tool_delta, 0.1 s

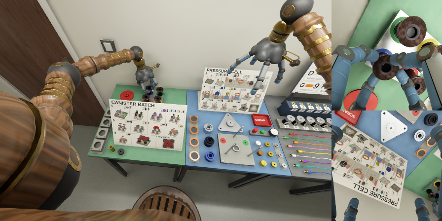R 425 479 544, 0 100 0, -95 0 31, 195, tips 0 -110 179, 109 0 179, 0 109 179, -109 0 179. L -120 782 756, 20 98 -5, 93 -20 -30, 37, tips 0 22 173, 31 -2 177, -3 -35 177, -34 5 178. Base. Camera 1715, 0 82 57, 100 0 0

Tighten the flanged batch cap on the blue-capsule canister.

R497500501500500500500t500500500i500500500m500500500r500500500 L497502524502495518485t500486493i468502483m503531485r535495481 B500500500
